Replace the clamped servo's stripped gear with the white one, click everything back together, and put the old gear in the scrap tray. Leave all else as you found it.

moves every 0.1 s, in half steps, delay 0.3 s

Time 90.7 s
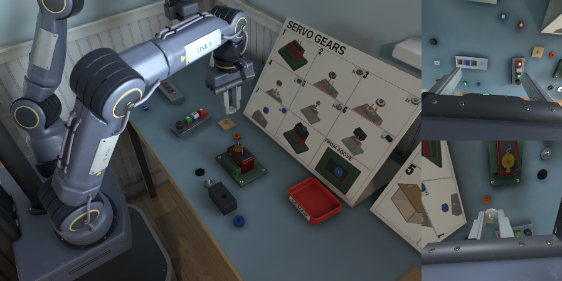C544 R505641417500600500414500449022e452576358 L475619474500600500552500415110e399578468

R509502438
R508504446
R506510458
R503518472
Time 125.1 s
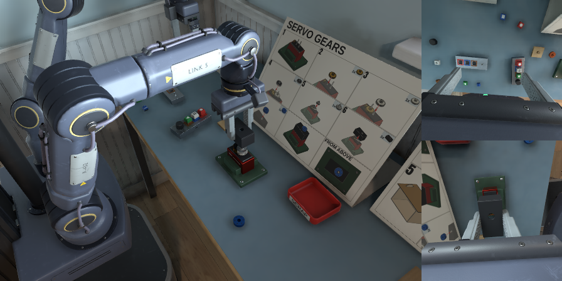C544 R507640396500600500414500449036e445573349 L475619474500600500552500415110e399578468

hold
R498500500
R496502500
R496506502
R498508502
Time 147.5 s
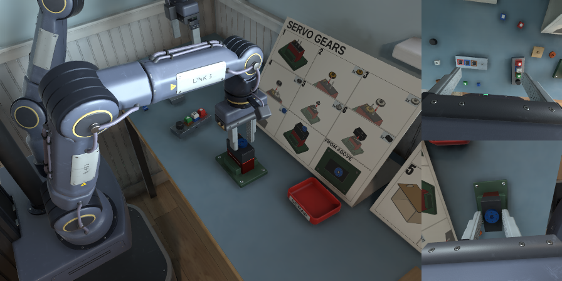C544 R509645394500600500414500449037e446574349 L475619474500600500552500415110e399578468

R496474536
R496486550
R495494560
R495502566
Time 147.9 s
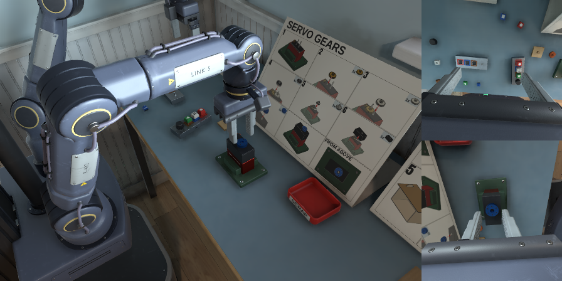C544 R508640397500600500414500449037e447574350 L475619474500600500552500415110e399578468

R495504570
R493514572
R493528566
R494548548
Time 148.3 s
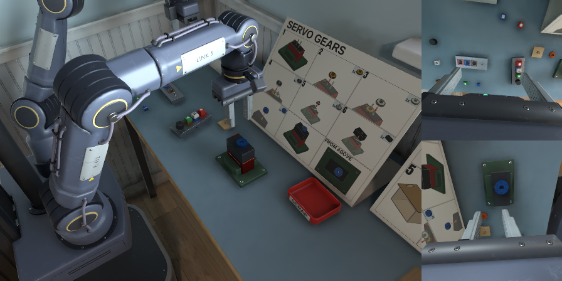C544 R508639411500600499414500449037e452576358 L475619474500600500552500415110e399578468

R497560524
R498564508
R500562502
R500558500
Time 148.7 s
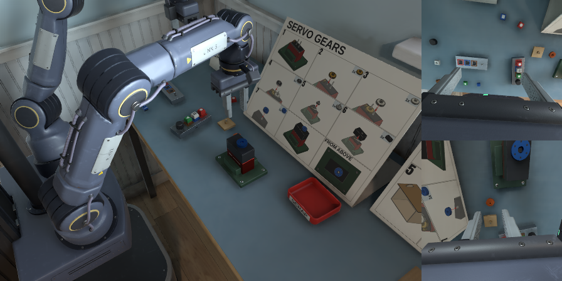C544 R507647423500600499414500449037e456578365 L475619474500600500552500415110e399578468

R498550500
R498542500
R498534500
R498522500
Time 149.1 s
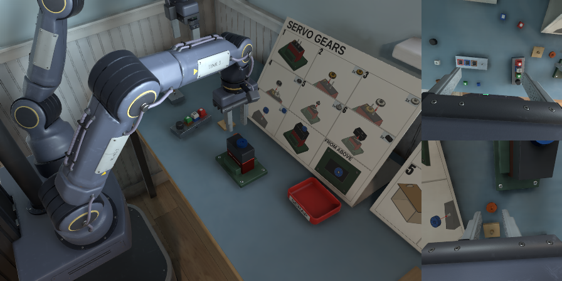C544 R507661424500600499414500449037e459580366 L475619474500600500552500415110e399578468

R496512500
R498504500
hold
hold
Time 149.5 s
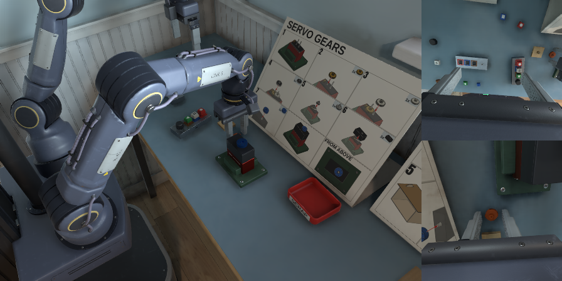C544 R507667424500600500414500449037e461581367 L475619474500600500552500415110e399578469

hold
R498498500500500500496
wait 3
R498500500500500500496
R498500500500500500496
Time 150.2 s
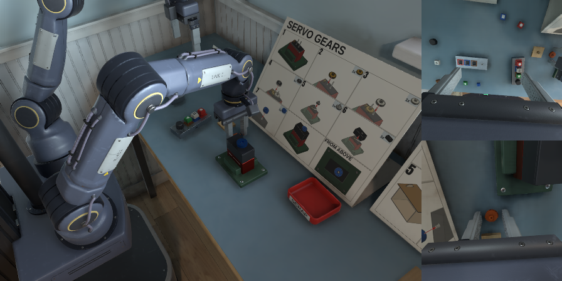C544 R507668424500600500414500449037e461581367 L475619474500600500552500415110e399578468

R498498500500500498496
R498498500500500498496
R498498500500500500496
R498498500500500500496
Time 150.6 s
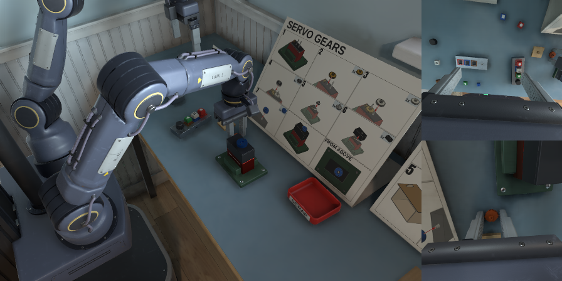C544 R507668424500600500414500449026e461581367 L475619474500600500552500415110e399578468

R498498500500500500496
hold
R498498500500500500496
hold
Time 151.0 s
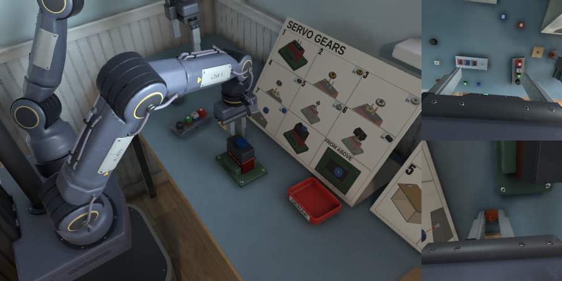C544 R507668424501600499414500449022e461581367 L475619474500600500552500415110e399578468

hold
R498498500500500500505
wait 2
R500494498
R500488498
R498480500
R498470500
R498458500
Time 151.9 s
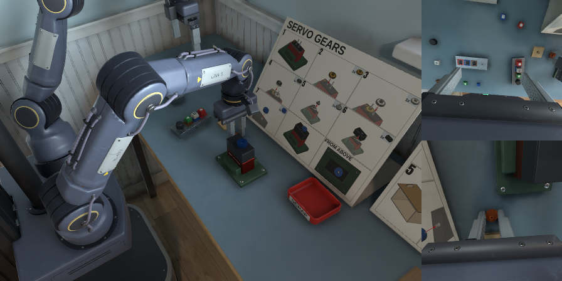C544 R507667424500600499414500449022e461581367 L475619474500600500552500415110e399578468

R496450500
R498440498
R500434496
R507432486
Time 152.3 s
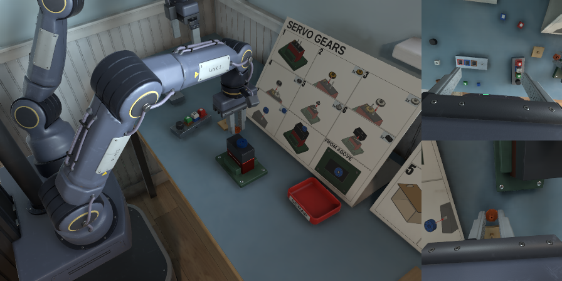C544 R507659424501600500414500449022e458580366 L475619474500600500552500415110e399578468

R521436469
R534454448
R545476432
R551490420
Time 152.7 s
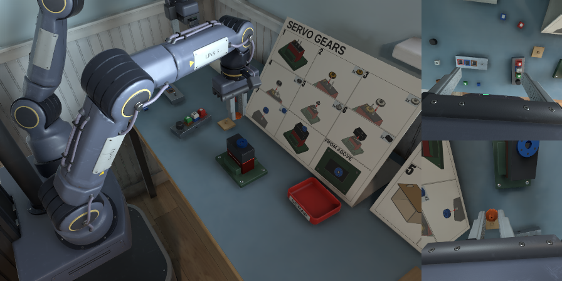C544 R509644421501600500414500449022e456578363 L475619474500600500552500415110e399578468

R552496418
R552498416
R552500414
R552500414
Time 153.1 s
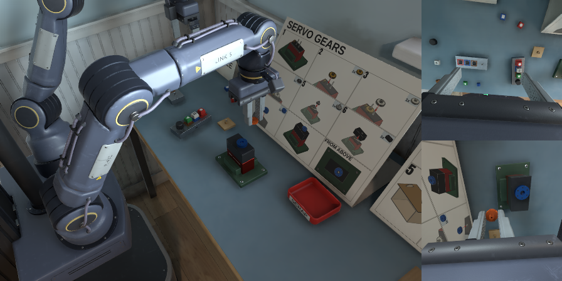C544 R520641404500600500414500449022e457579358 L475619474500600500552500415110e399578468

R552500418
R553500420
R551500422
R549506428
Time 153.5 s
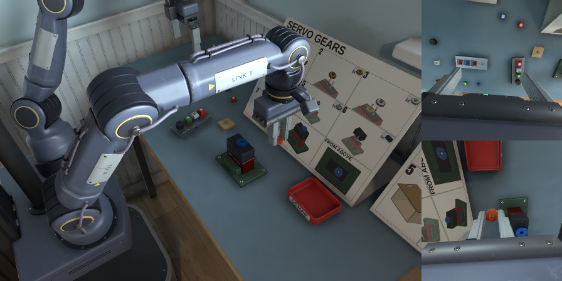C544 R532641386500600500414500449022e461582354 L475619474500600500552500415110e399578469

R541514438
R530530453
R521544467
R509548482
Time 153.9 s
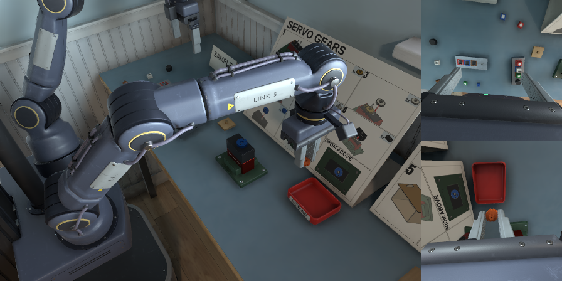C544 R543643370500600500414500449022e467587352 L475619474500600500552500415110e399578468

R502548492
R500538500
R498530502
R498520500
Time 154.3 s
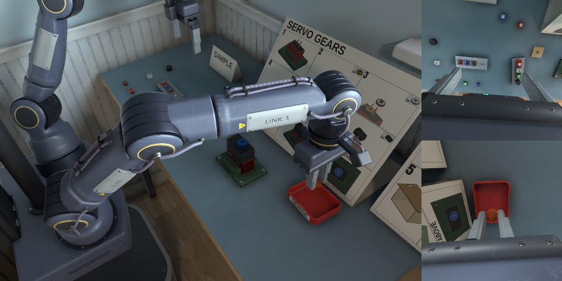C544 R547652365500600500414500449022e470590350 L475619474500600500552500415110e399578468

R498512500
hold
hold
hold
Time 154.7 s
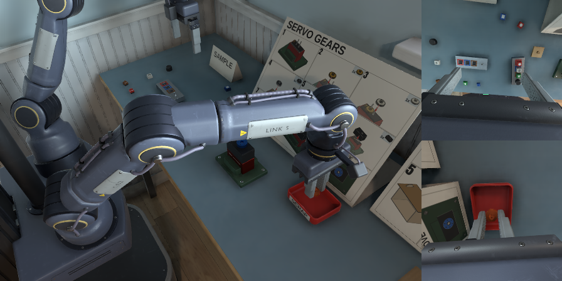C544 R547659365500600499414500449022e470591349 L475619474500600500552500415110e399578469

hold
R498498500
R498502500
R498506500
R498508500
R498508500
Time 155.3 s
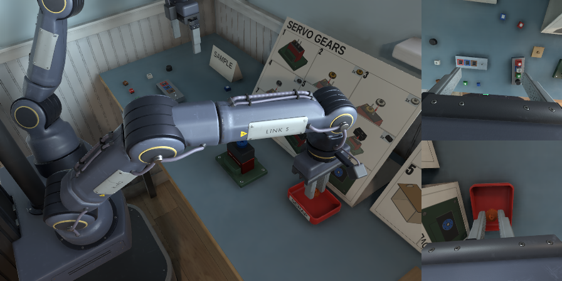C544 R547660365500600500414500449022e470591349 L475619474500600500552500415110e399578468

R498508500
R496510500
R496510500
R498508500
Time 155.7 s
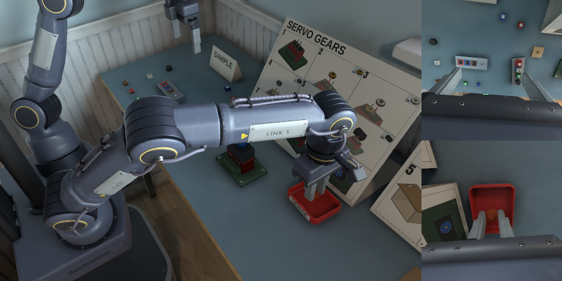C544 R547662365500600500414500449022e471591349 L475619474500600500552500415110e399578468

R498508500
R498506500
R498504500
R498504500
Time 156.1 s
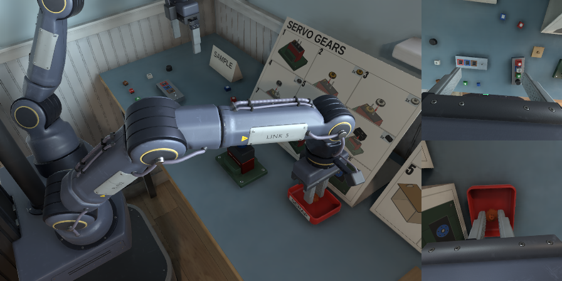C544 R547664365500600500414500449022e471592349 L475619474500600500552500415110e399578468

R496504500
R496504500
R498502500
R498502500
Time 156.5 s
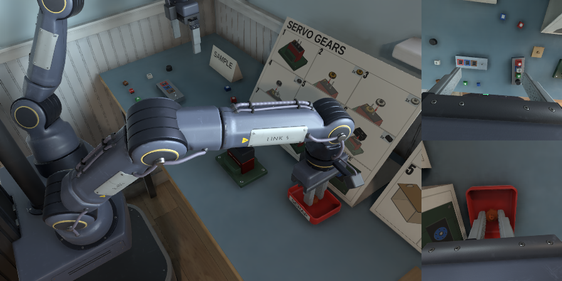C544 R547666365500600500414500449022e471592349 L475619474500600500552500415110e399578469

R498502500
R498502502
R498502502
R498498500
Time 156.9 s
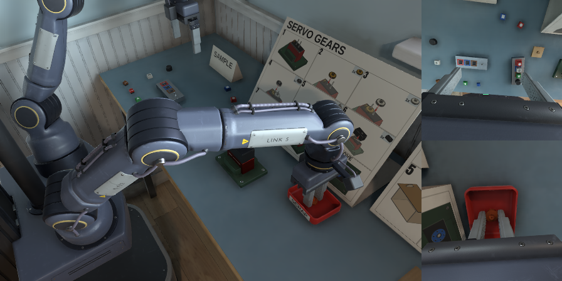C544 R547667365500600500414500449022e471592349 L475619474500600500552500415110e399578469

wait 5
R498498502500500500514
R498498502500500500511
hold
hold
hold
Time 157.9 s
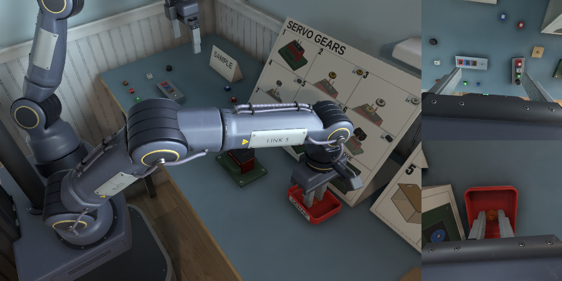C544 R547667365500600500414500449023e472592349 L475619474500600500552500415110e399578468

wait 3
R498492500
R498484500
R496474500
R496464500
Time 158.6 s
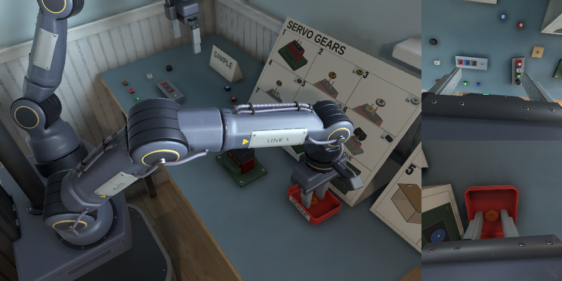C544 R547667365500600500414500449033e472592349 L475619474500600500552500415110e399578468

R498452500
R496444502
R490434500
R480430499500500500508
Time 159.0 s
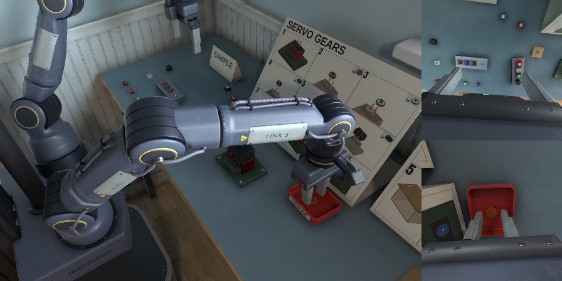C544 R547661365500600500414500449033e470591349 L475619474500600500552500415110e399578469

R464432500
R448438500500500500523
R436448501
R430454499500500500528
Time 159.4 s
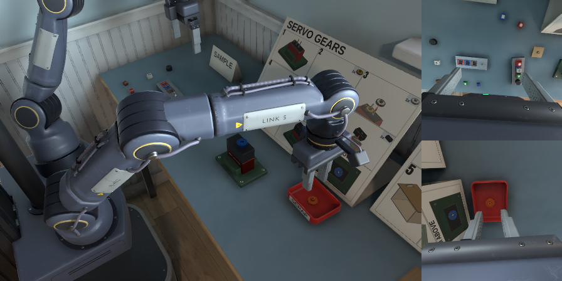C544 R544647365500600500414500449033e465586349 L475619474500600500552500415110e399578468

R432458499
R436460501500500500517
R442464501
R446468500500500502516
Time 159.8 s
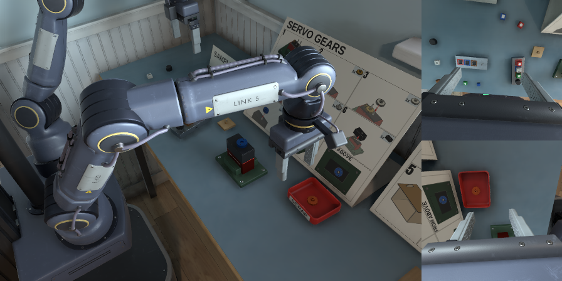C544 R530636364501600500414501449072e452578345 L475619474500600500552500415110e399578468

R456474500
R464478500500500500509
R474484499
R482490501
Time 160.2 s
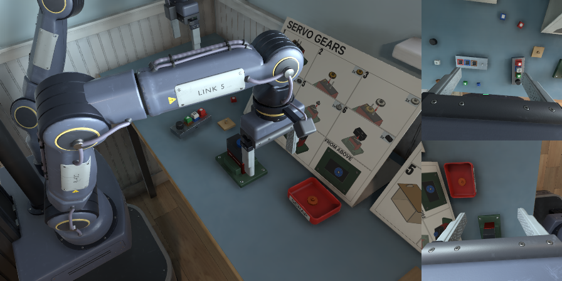C544 R518629364500600500414500449102e442574342 L475619474500600500552500415110e399578469

hold
hold
R498498500
hold
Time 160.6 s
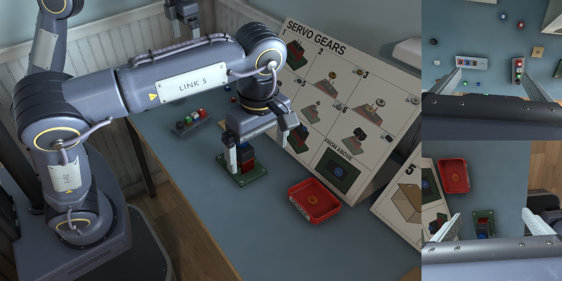C544 R514626364501600500414501449110e439572341 L475619474500600500552500415110e399578469

hold
hold
hold
hold
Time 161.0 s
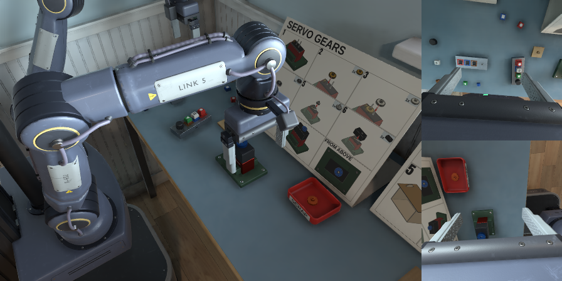C544 R514626364501600500414500449110e439572341 L475619474500600500552500415110e399578468

hold
hold
hold
hold
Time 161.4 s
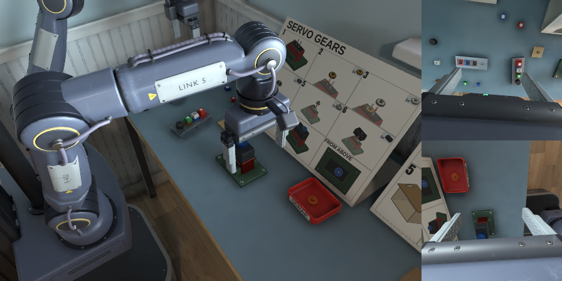C544 R514626364501600500414500449110e439572341 L475619474500600500552500415110e399578469

done
